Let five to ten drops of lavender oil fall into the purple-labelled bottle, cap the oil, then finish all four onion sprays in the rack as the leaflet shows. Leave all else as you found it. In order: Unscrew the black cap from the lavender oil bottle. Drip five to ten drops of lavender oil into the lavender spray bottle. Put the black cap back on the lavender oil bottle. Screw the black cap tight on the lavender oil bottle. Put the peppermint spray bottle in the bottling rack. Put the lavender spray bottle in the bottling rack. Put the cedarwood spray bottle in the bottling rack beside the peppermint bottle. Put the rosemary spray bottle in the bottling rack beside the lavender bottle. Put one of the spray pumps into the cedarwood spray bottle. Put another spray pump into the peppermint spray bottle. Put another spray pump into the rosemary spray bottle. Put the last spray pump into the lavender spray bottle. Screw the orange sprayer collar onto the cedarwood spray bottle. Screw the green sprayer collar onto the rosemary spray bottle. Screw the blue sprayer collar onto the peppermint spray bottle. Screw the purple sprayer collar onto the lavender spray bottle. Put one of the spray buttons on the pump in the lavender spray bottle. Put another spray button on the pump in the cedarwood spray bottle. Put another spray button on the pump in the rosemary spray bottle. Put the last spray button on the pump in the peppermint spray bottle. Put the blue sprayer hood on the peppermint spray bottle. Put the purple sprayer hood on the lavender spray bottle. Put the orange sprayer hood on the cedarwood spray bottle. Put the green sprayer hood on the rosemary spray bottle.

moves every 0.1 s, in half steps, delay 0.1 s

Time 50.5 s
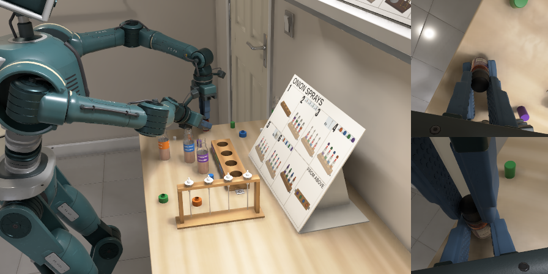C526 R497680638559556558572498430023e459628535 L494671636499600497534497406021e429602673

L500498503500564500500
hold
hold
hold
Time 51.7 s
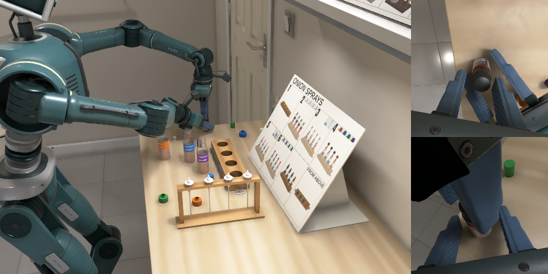C526 R497680637558556559572498431046e459628534 L494670636498600499486499401034e429602672

R495492496 L500456510
R487478487 L495456529
R476462473498502506500 L490472554
R466446460496506515500 L486494576
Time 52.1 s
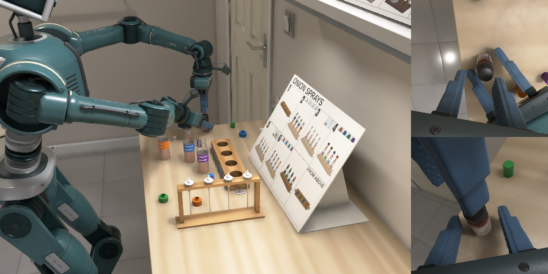C526 R496678636558556559572498431046e460627533 L493663638498600499486499401034e427598674

R465438441492512527496 L486508581
R472438423486518540500 L489512568
R477442410481522549500 L495508542
R479446401479524552500 L499502517500500500500
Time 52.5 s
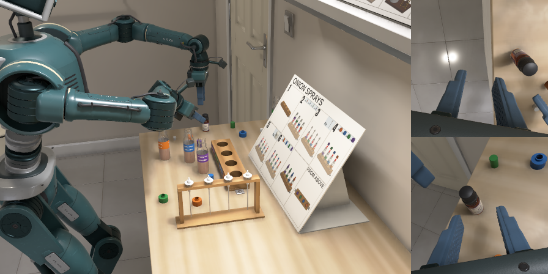C526 R490667624552569551566506425042e466617523 L491663654498600499486498401034e421599680

R480450397476528552500 L499500504
R482450394472530552500
R483448397471530549500
R484446398471530543500
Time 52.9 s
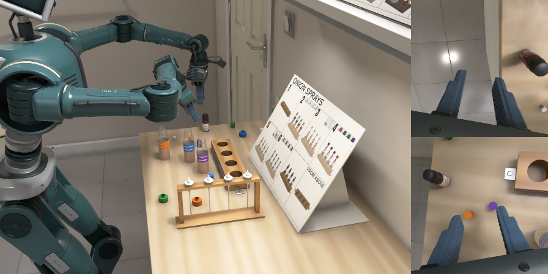C526 R486657603530591529546513412042e469607513 L490663656498600498486498401034e420599681

R486456405472530539500
R489472417473526534500
R492496440479520527500
R498518468487512513500
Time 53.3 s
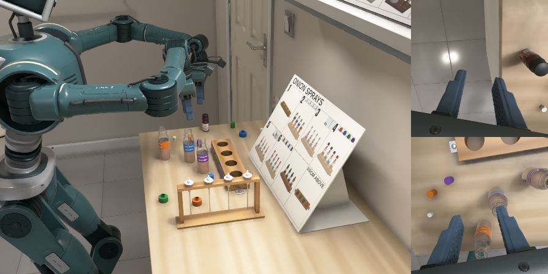C526 R483648583507599507525505403042e469601507 L490663656498600498486498401034e420599681

R500526487493504505500
R500516497
hold
hold
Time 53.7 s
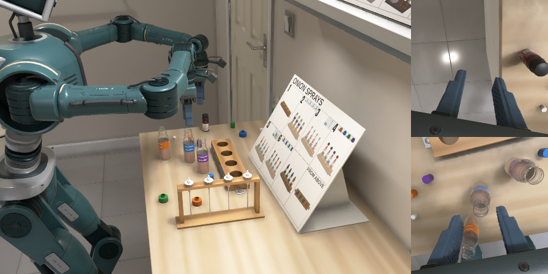C526 R483651578501600500520500402042e469602506 L490663656498600498486498401034e420599681

hold
R501518498
R500536497
R498544496
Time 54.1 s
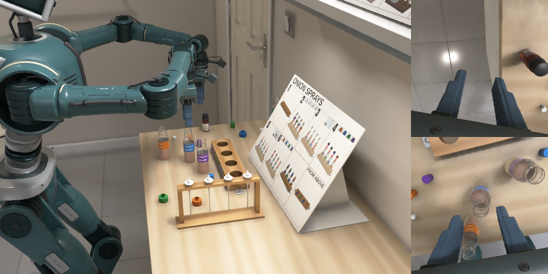C526 R483653578502600500520500402042e469603506 L490663656498600498486498401034e420599681

R497538498
R498528499
R500514500
hold
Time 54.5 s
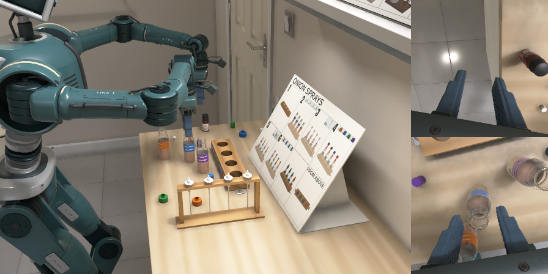C526 R482661578501600500520500402042e469607505 L490663656498600499486498401034e420599681

hold
R500500500502500501460
R500500500502500501460
R500500500500500500460
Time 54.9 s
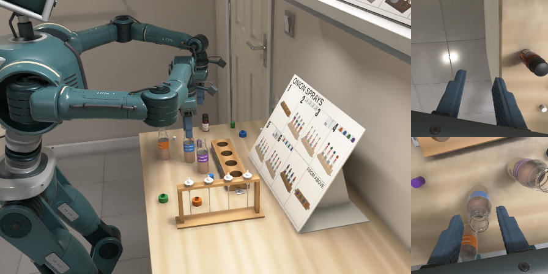C526 R482661578501600501520500402042e469607505 L490663656498600498486498401034e420599681

hold
R500500500500500500460
hold
hold
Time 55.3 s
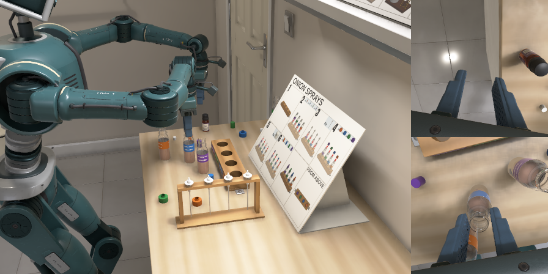C526 R482661578501600501520500402023e469607505 L490663656498600498486498401034e420599681

hold
R500496500
R500482500
R504466498
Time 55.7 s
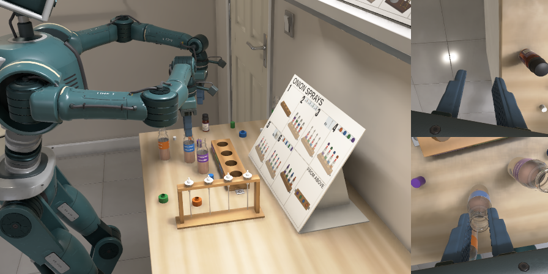C526 R482661577501600501520501402021e469606505 L490663656498600499486498401034e420599681

R524452502
R550446504
R576452507
R592464504
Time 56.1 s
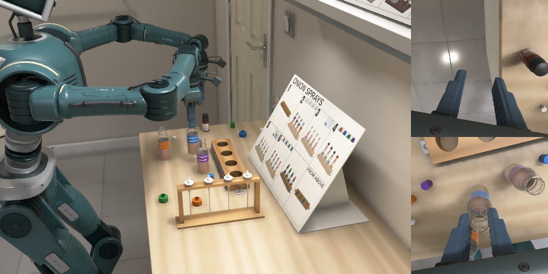C526 R487652578501600501520500402021e469602506 L490663656498600499486498401034e420599681

R591472483
R584474459500500497500
R566474433
R549476419
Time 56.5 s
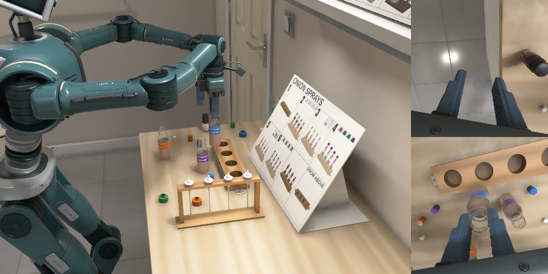C526 R505645575501600501520500402021e469598510 L490663656498600499486498401034e420599681

R535492421
R525510433
R515524458
R507528482
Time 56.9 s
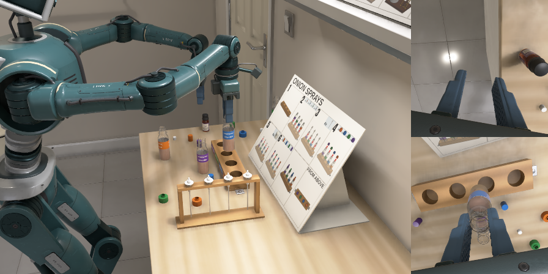C526 R514644559502600501520501402021e469597500 L490663656498600498486498401034e420599681

R501520496
R500508500
hold
hold
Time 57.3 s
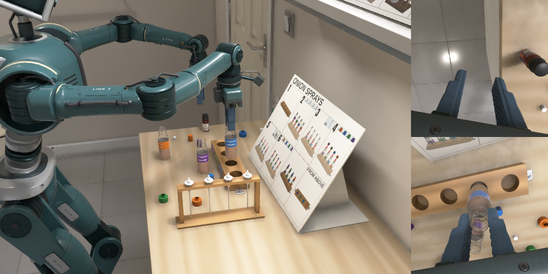C526 R515648557502600501520500402021e469599498 L490663656498600498486498401034e420599681

R499514502
R499526502
R499532502
R500528500
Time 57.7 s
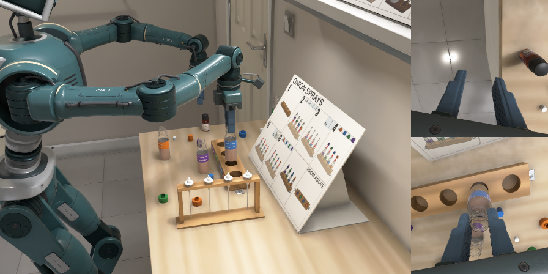C526 R515650557501600500520500402021e469601498 L490663656498600498486498401034e420599681

R500526500
R498526499
R500526500
R500524500
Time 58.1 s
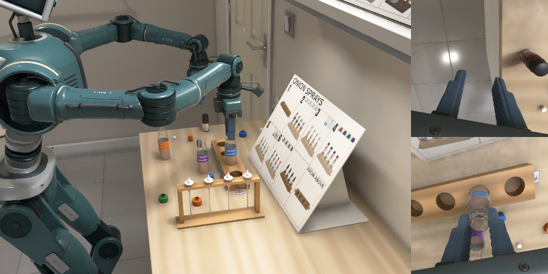C526 R514656557501600500520500402021e469604498 L490663656498600499486498401034e420599681

R500516500
hold
hold
R500500500500500500514
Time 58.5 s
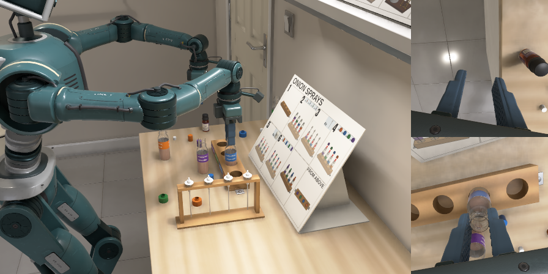C526 R514660557501600501520500402021e469605498 L490663656498600499486498401034e420599681

R500500500500500500513
R502498501
hold
R500496500
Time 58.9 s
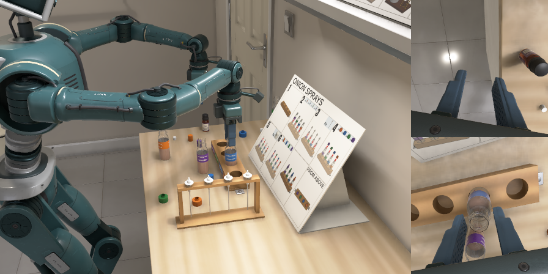C526 R515660557501600501520500402034e469605498 L490663656498600499486498401034e420599681

R500484500
R497468500500500500507
R483452502
R465444503
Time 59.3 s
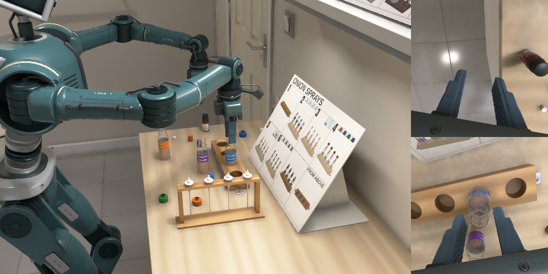C526 R515656557501600501520500402037e469604498 L490663656498600499486498401034e420599681

R441450507
R421466509
R420490510
R433510510
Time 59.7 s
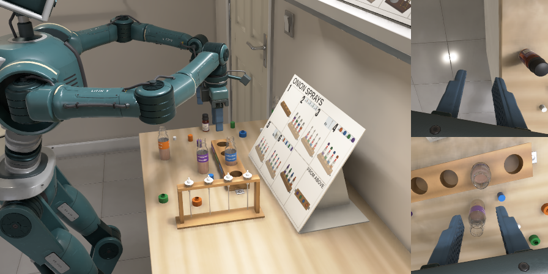C526 R503646558502600501520500402041e468599493 L490663656498600498486498401034e420599681

R459528506
R480532502
R494522501
hold
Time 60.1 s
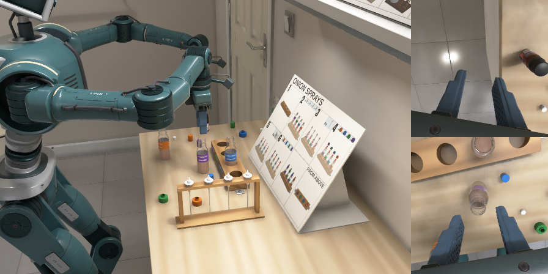C526 R494650560502600501520500402041e468602490 L490663656498600498486498401034e420599681

R500502500
hold
R500504500
R499518502
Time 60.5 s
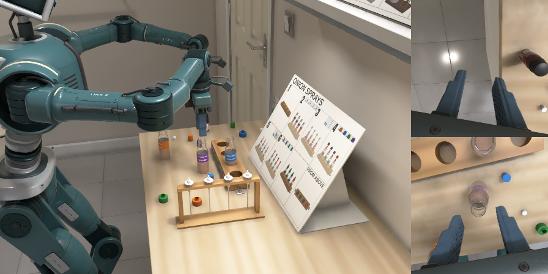C526 R493651560502600501520500402041e468602490 L490663656498600498486498401034e420599681

R500534503
R499542504
R500540503
R499528502
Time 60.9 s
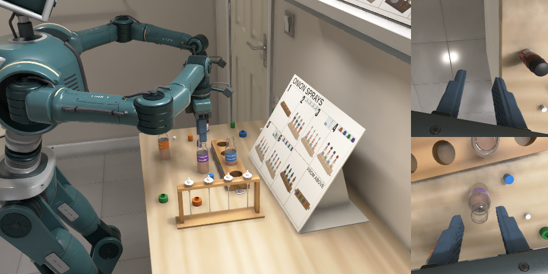C526 R493657560501600500520500402041e468605491 L490663656498600499486498401034e420599681

R499514502
hold
R500500500
R500500500500502500460
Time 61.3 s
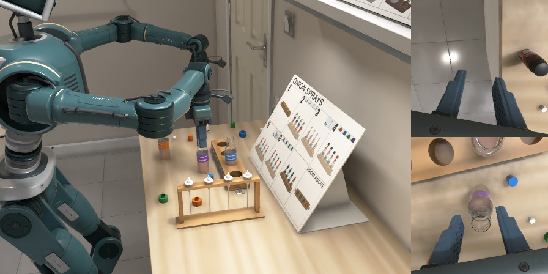C526 R493661560501600501520500402041e467607491 L490663656498600499486498401034e420599681

R500500500500502500460
R500500500500500500461
hold
hold
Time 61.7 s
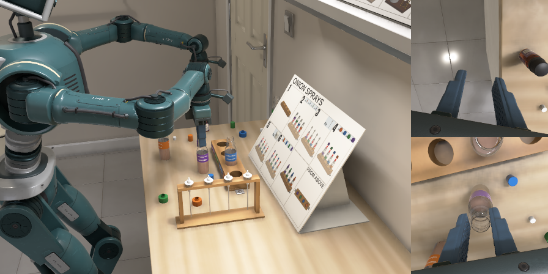C526 R493661560501600501519500402022e467607491 L490663656498600499486498401034e420599681

hold
R500496500
R500482500
R502466504
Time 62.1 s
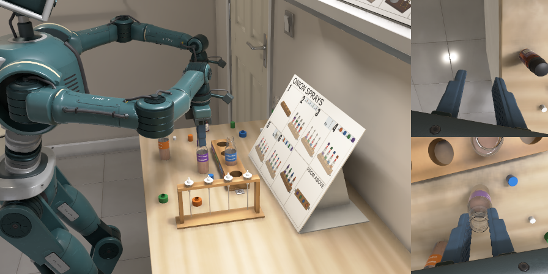C526 R493661560501600500519500402021e467607491 L490663656498600499486498401034e420599681

R513448523
R527440547
R536444567
R540454578
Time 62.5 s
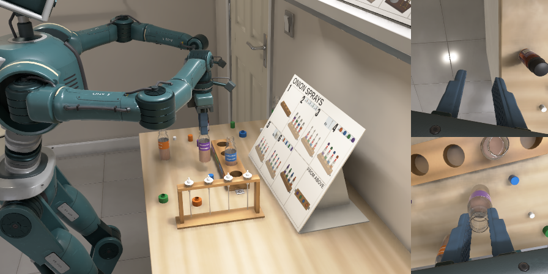C526 R496652565501600501519500402021e469602496 L490663656498600499486498401034e420599681

R545460585
R548468584
R541484574
R531504558
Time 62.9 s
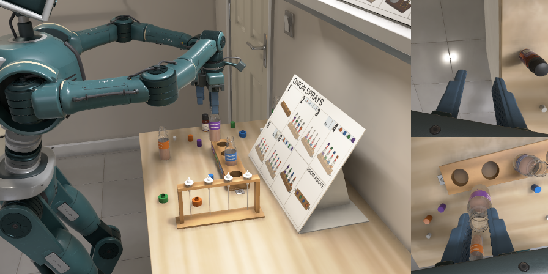C526 R505643582501600500519500402021e468597518 L490663656498600499486498401034e420599681

R521520532
R511530512
R506522502
hold
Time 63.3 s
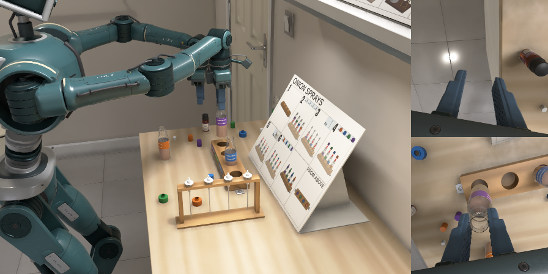C526 R509646590501600500519500402021e466597529 L490663656498600499486498401034e420599681

hold
hold
hold
hold
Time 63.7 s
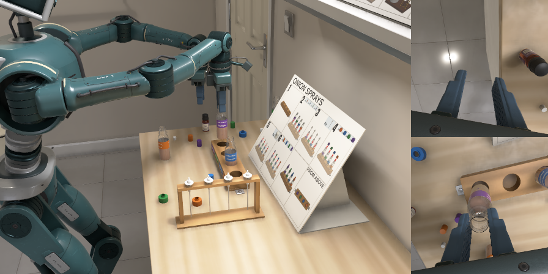C526 R509647590501600501519500402021e466598529 L490663656498600499486498401034e420599681

hold
hold
R498516499
R500530497
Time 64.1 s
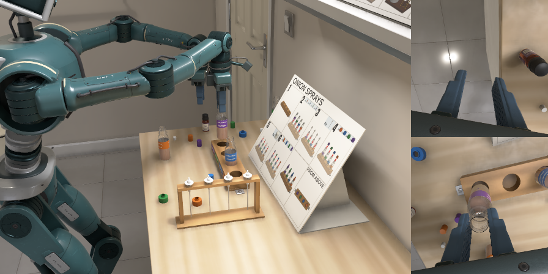C526 R509647590501600501519500402021e466598529 L490663656498600498486498401034e420599681

R500536497
R501530498
R500530500
R500528500
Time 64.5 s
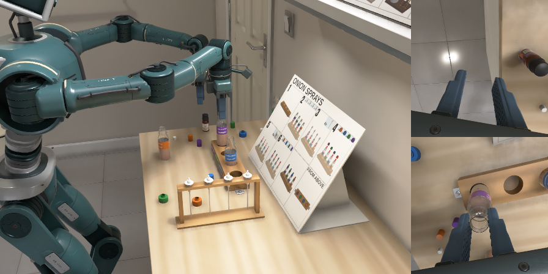C526 R509654590501600500519500402021e466601529 L490663656498600499486498401034e420599681

R501528498
R500526497
R501516498
hold
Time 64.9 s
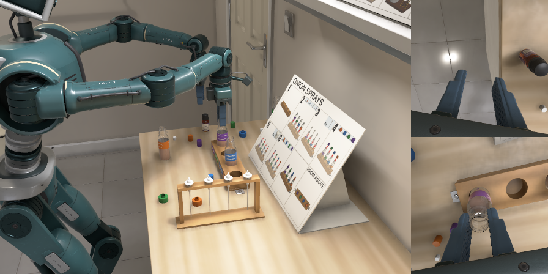C526 R509659590501600501519500402021e466604528 L490663656498600498486498401034e420599681

hold
hold
hold
R500502500500500500514
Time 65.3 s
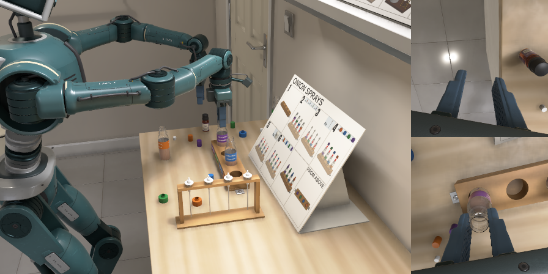C526 R509660589501600501519500402021e466605528 L490663656498600499486498401034e420599681

R500502500500500500513
R500500500
hold
R500490500
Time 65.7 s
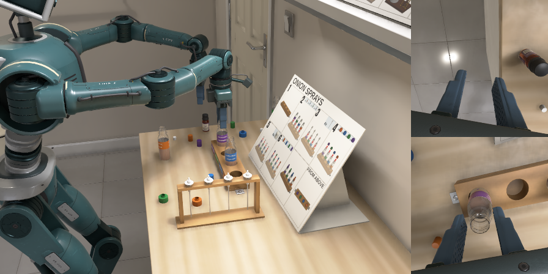C526 R509660589501600501519501402034e466605528 L490663656498600498486498401034e420599681

R500474500
R492456501500500500507
R474444497
R449448493
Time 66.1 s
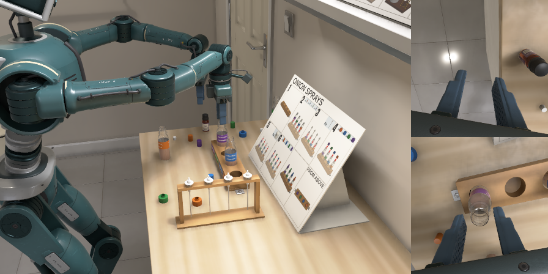C526 R509655590501600501519501402040e466602528 L490663656498600498486498401034e420599681

R423464490
R403480487
R393488486
R390490487
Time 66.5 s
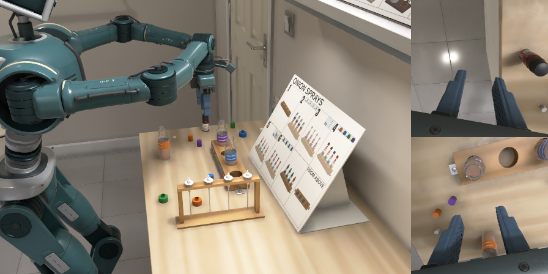C526 R494647588502600501520501402041e468599518 L490663656498600498486498401034e420599681

R391490489e502508471
R395494490
R403506489
R424522493
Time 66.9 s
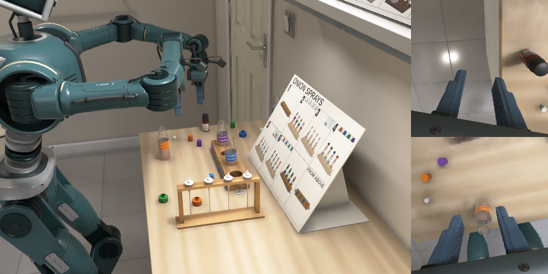C526 R472645585502600501520501402041e469600512 L490663656498600498486498401034e420599681

R455534495
R481532498
R494520501
R499506502
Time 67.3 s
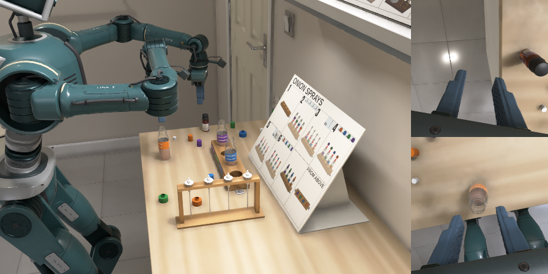C526 R461650583502600501519500402041e469603511 L490663656498600498486498401034e420599681

hold
hold
R502520501
R502540501
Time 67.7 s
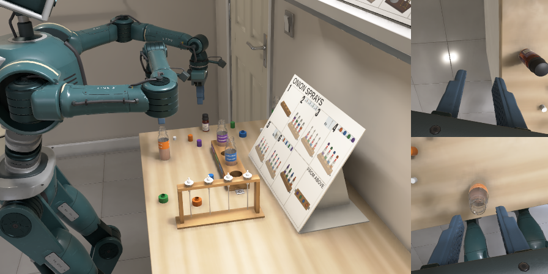C526 R461651584501600501519500402041e469603511 L490663656498600499486498401034e420599681

R502548501
R502540501
R500526503
R499512502500500500460
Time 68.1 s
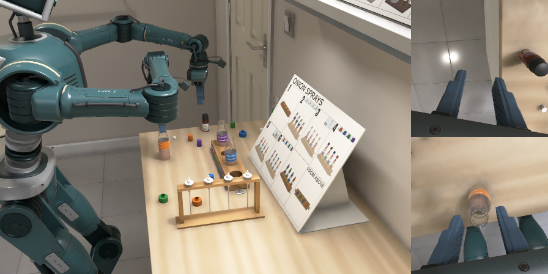C526 R462659584501600501519500402041e469608511 L490663656498600499486498401034e420599681

R499504502500500500460
R500502500500500500464
hold
hold
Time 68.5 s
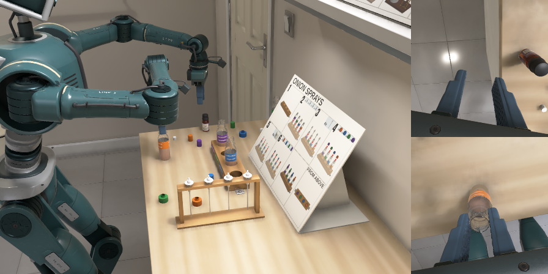C526 R462661584501600500519500402022e469609511 L490663656498600499486498401034e420599681

hold
R500496500 L501500498500498500508
R501480498 L508498496500484500500
R502462494500502500500 L518496494500466500500
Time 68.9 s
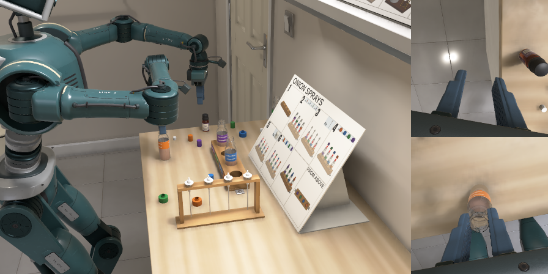C526 R462661584501600501519500402021e469608511 L490663656498600498487498401034e420599681

R514452473500504500500 L527494491500442500500
R527452447500506500500 L530494488500424500500e527492476
R541462426500508500500 L531492487500414500500
R550474412500510500500 L532490489500410500500
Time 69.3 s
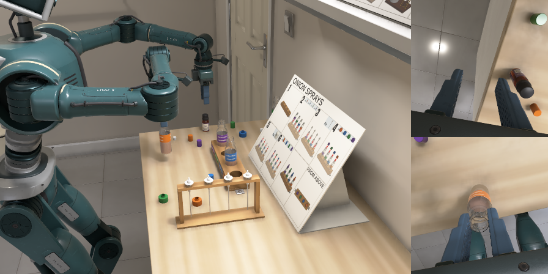C526 R464652579501600501517501401021e469604506 L496663654499600498525498403042e424599677

R557480410500510500500 L530490491500410500500
R564484410500512500500 L529494490500408500500
R572484419500512500500 L527494488501408498500
R583482425498512499500 L526492490501408498500
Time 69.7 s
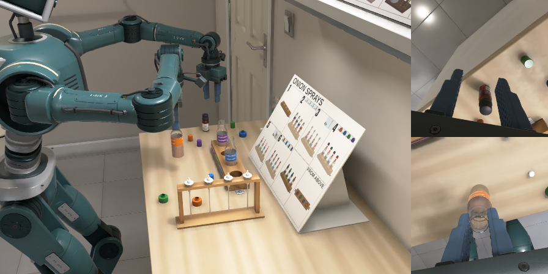C526 R476648560501600501509501400021e467602488 L502661653500600497578498438042e429598672

R591480440497512500500 L526490493500410500500
R599480453498512499500 L526492493498408499500
R604480463500510500500 L525494492500408500500
R602482469500510500500 L524494489500410500500
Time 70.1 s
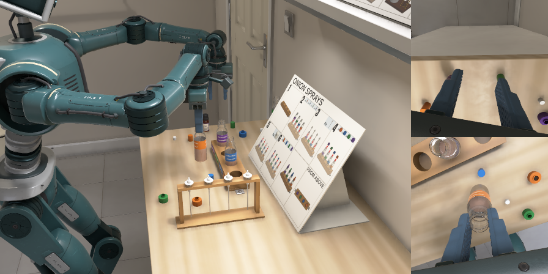C526 R495644547501600500501500400021e465600481 L508659652502600498600498500042e434598667

R595496474500508497500 L527492488500408497500e520492472
R580514480500508497500 L527494491501408496500e516490474
R551528487 L529492492500410490500
R522534495 L532494492497410485500
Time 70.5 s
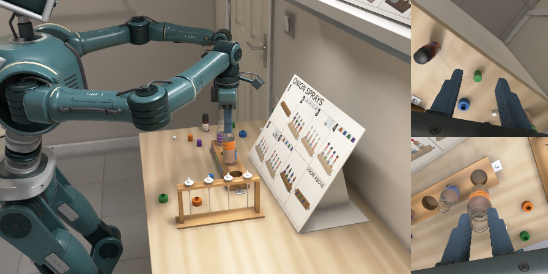C526 R514643541501600501494501400021e466599485 L513657650504600500579497561042e438597661

R506524499 L535492492493410479500
L537490489492412475500
L543490488489416468500
R499500502 L551488487488424460500
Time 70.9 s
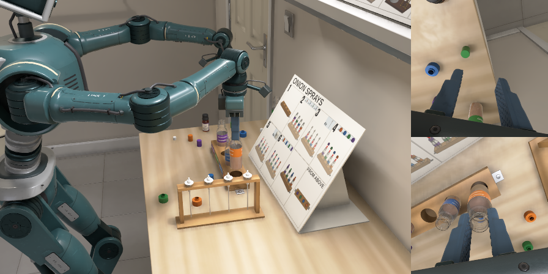C526 R517647540501600501494501400021e467601486 L519656648516599502526493596042e438596661

L575480483492452440500
L598470476501482422500
L611472473506496415500
L608482476506500423500e512520482
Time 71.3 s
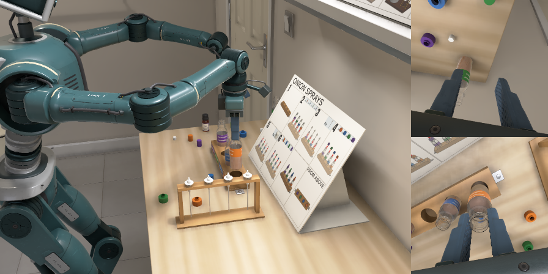C526 R517647540501600501494501400021e467601486 L533652645553584509487497599042e436595664

L582500481504504450500e519522469
L550510492503504477500e518522471
L524512499502500491500e513518480
L509506502e505504491
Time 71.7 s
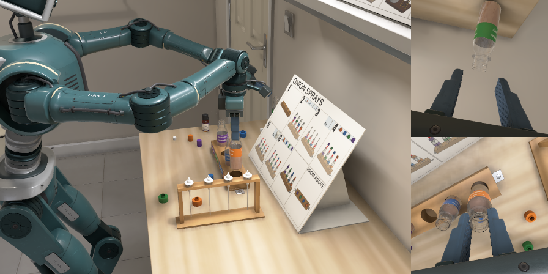C526 R517647540501600501494501400021e467601486 L550652641580559510488499599042e439599659

Le502498497
hold
hold
R500514500
